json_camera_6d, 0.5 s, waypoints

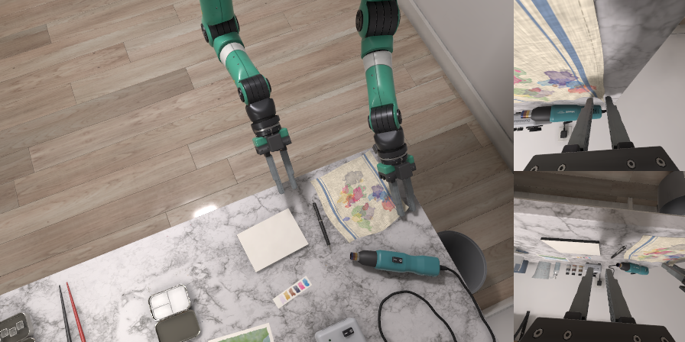R 74 37 949, 33 92 20, 92 -36 14, 22. L 381 96 994, 32 90 30, 92 -38 14, 22. Base. Camera 989, 0 -34 -94
{"right": {"position": [0.074, 0.037, 0.949], "rotation": [-0.197, -0.141, 0.970, 0.925, -0.355, 0.136], "gripper": 0.022}, "left": {"position": [0.381, 0.096, 0.994], "rotation": [-0.237, -0.231, 0.944, 0.916, -0.376, 0.139], "gripper": 0.022}, "base": [0.000, 0.000, 0.000]}

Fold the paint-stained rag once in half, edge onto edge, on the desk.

{"right": {"position": [0.151, 0.083, 0.944], "rotation": [-0.225, -0.151, 0.963, 0.901, -0.408, 0.147], "gripper": 0.022}, "left": {"position": [0.375, 0.067, 0.968], "rotation": [-0.238, -0.193, 0.952, 0.905, -0.400, 0.145], "gripper": 0.022}, "base": [0.000, 0.000, 0.000]}
